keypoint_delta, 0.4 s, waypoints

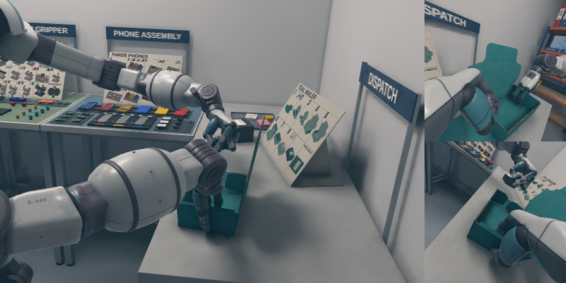R 12 569 890, 5 100 -2, 24 0 97, 16, tips 22 43 151, 31 78 154, 6 79 153. L 32 469 1133, -28 68 -68, -84 17 51, 0, tips 29 -54 100, 26 -59 153, 8 -54 93. Base. Camera 1447, 1 36 93, 100 -4 0

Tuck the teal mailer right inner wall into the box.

R500501500504500514497499485t502519494i499484495m500493497 L537571525493460469496466475t501499499i500499500m500500500
